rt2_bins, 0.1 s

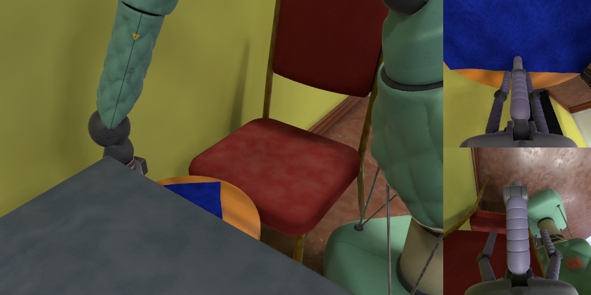R 548 23 676, 0 0 -100, 0 -100 0, 102. L 13 725 486, 0 0 -100, -88 -48 0, 28. Camera -661 544 1118, 83 -3 -56, -8 -100 -6

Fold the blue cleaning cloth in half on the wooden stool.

0 128 128 128 128 128 128 0 128 128 128 128 128 128 210
